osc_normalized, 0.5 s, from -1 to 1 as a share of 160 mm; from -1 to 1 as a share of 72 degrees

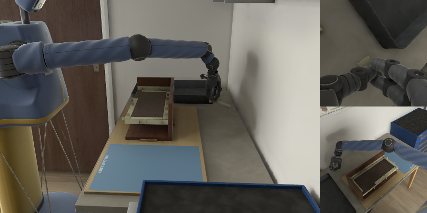R 1023 307 68, 11 43 -90, 63 67 40, 0, tips 0 -7 176, 15 5 177, -15 5 177. Base. Camera 815 -1462 649, -6 94 -34, 100 7 0

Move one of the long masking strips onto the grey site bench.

[-0.144, 0.002, -0.182, 0.000, 0.072, 0.018, 1.00, 0.000, 0.000, 0.000, 0.000, 0.000, 0.000, 0.000, 0.000, 0.000, 0.000, 0.000, 0.000]
